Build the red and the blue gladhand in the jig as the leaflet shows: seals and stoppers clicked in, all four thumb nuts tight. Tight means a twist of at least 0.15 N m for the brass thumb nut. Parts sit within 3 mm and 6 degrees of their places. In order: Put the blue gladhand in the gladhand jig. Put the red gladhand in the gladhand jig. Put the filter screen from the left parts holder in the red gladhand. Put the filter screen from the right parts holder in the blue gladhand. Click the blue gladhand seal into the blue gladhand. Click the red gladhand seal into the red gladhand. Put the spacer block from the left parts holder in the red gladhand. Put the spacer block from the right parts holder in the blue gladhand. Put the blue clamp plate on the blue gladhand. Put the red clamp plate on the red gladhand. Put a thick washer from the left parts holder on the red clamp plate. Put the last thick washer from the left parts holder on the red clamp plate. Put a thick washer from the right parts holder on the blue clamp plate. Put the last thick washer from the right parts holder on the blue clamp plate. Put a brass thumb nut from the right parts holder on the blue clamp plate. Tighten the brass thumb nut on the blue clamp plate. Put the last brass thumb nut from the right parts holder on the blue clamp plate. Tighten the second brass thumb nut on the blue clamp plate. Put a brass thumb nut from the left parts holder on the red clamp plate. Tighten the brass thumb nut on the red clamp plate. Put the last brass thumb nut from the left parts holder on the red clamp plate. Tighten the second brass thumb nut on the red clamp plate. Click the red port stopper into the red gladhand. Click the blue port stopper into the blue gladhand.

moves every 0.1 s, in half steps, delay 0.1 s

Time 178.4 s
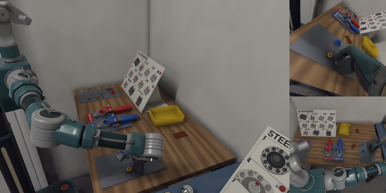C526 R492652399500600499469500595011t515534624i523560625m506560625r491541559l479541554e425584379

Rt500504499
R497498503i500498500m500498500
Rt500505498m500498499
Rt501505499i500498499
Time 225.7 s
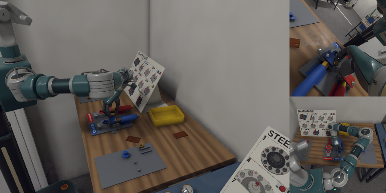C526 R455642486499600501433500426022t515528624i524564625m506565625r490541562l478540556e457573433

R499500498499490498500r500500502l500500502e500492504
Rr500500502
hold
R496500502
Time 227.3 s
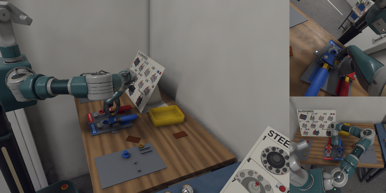C526 R456642486500600500405500470011t514534623i524560624m506560625r490540561l479539555e455574424

R497498499502616499500t505528487m499486493r500501497l500501498e462504408
R497500499502618499500t505527488l500501498
R497498499502618499500t505526489i498487495m500487494
R497498499502618499500t504524489r500501499l500501499
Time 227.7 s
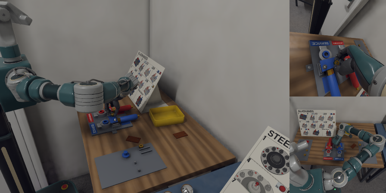C526 R456642486500600499412501548010t514535623i523561625m505560624r490541557l479540552e448576406

R496500502502614499500t504523490i498488495m501488494e439506416
R496500502501604497500t503522491i498488496m501488495r499502499
R496500502501594497500m500489495
R496500502501588497500
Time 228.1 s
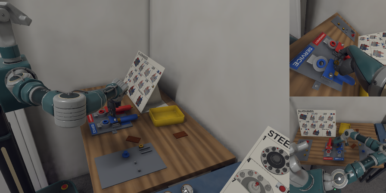C526 R456642486499600499471501596011t515535623i524561624m506560625r490542556l478541551e437577391

R496500502501584497500t503522491i497489496
R496502502502582499500t503520492
R497502503502582499500i498490496m500490495
R497502503500584500500m500490496
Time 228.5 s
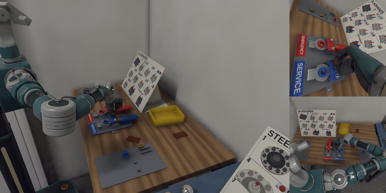C526 R456642486500600500529500596011t515535623i524561625m506560624r490543556l478541551e432580384

R497502503500584500500
R497502503500590500500t503523491i497489496m500489495
R497502503499598498500
R499502503499606498500
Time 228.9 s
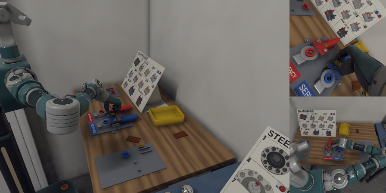C526 R455642486499600501577500564011t514535623i524561624m506560625r490543556l478541551e436579388

R499502503499612498500
R499502503500616500500
R499500503498618501500t504524490i498488496
R499500503498618501500e545486618
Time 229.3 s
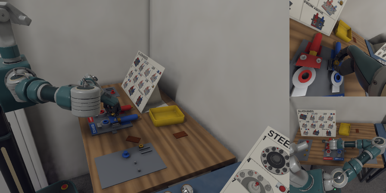C526 R455643486500600501600500495011t514534623i523560624m506560624r490543556l478541551e449577409

R500500500497618499500e531468611
R500500500497618499500e521476587
R500500500498612501500
R500500500499578503500e507526525
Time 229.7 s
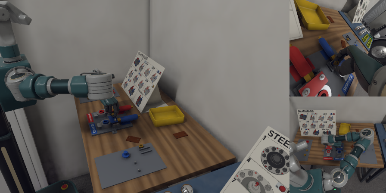C526 R455643487501600501565500424011t513534623i523560624m506560624r490543556l478541551e456574430

R500500500499536503500t505523491i499490496m500490496
hold
hold
R498500501500500500500
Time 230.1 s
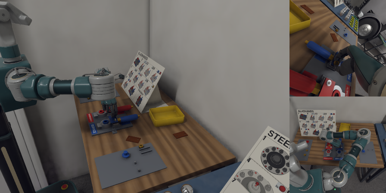C526 R456643487500600501536501407011t513534623i524559624m506560625r490543556l478541551e457577433

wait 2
Rt506522492
Rt505518494i498493498m500492497
R498500501498496501500t502507498i499497499m500497499
R500500500498488501500t499500500i500501500m500501500e499488498
R500500500498454501500t500499500i500501500
R498500501499418503500t500499500i500502500m500502500
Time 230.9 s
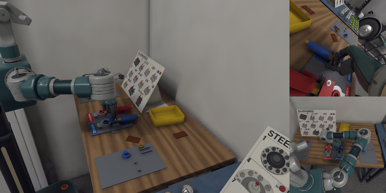C526 R456643486500600501538500408013t513533624i524560624m506561625r490543556l478541551e457576433

R496500500497394503500t501499500i500503500m500502500e487484442
R495500498498388501500i500502500m500502500
R495500498497388499500t499499499i500499500e472490405
R495500498498388501500t499500499i500499500
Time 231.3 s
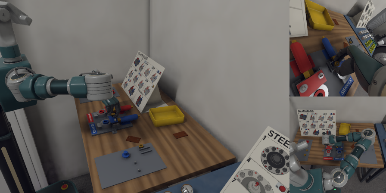C526 R456643487499600500586501449019t513530624i524563624m506564625r490543556l478541551e455573423

R497498499498388501500
R497500499500388500500
R497498499500390500500
R496498500501394502500t500499500r500500501l500500501
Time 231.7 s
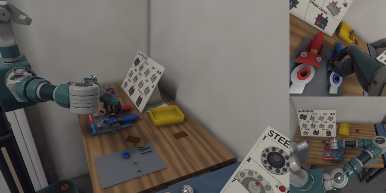C526 R456643486499600499597501523019t513529623i524562624m506564625r490543556l478541551e445575401

R497498499501402502500
R497500499501410502500
R499500498501416502500
R499498498503418501500
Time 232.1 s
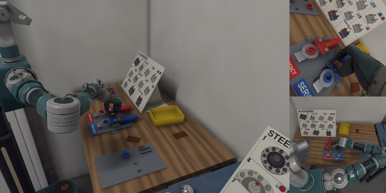C526 R455643486499600498561502579020t512529623i524563624m506565625r490543557l478541552e434579387

R500496500503420501500e494496496
R498496501503430501500
R499496503503458501500
R498498501501484502500i500498499
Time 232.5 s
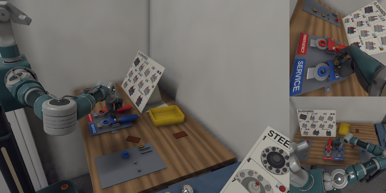C526 R456642486501600499512501599021t512529623i524563625m506565625r490543557l478541552e433579386

hold
hold
Ri500498500
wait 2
R496500502500502500500t503502501i499503501m500496500r500498509l501498508
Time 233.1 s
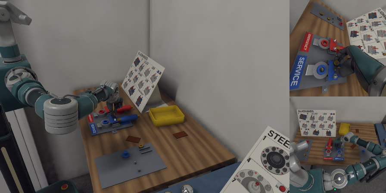C526 R456642486500600499505501600020t512529623i525562624m506565625r490543557l478541552e433579386

R495502503500504500500m500495500
R494502501500504500500t502503501m500495500
R496500500500506500500t500504500m500501500
R496500500500510500500t500505500m500501500
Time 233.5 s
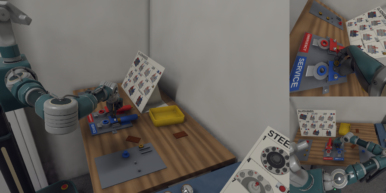C526 R456642486500600500507501600018t515531624i524565625m506561626r490541566l479539560e433579386

R496500500500518500500t500506498i500497499m500496498
R496500502500528500500t502516495i499491498m499489496r500500497l500500498
R496500502499536498500t504526489i498486496m499484493l501500497
R496500502499538498500i498488496m499485493r500500497
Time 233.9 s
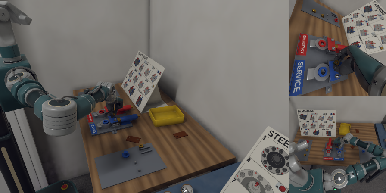C526 R456643486499600499525501597012t514534624i524561625m506560625r490541564l479539558e432579385

R496500502499540498500t504524490i498490496m500488494r500500497l501501497
R497500503500540500500t504520492i498492497m500489495
R497500503500540500500r500500497l500500498
R497500503500540500500t504523491i498490497m500488495r500501497l500500498e506492508
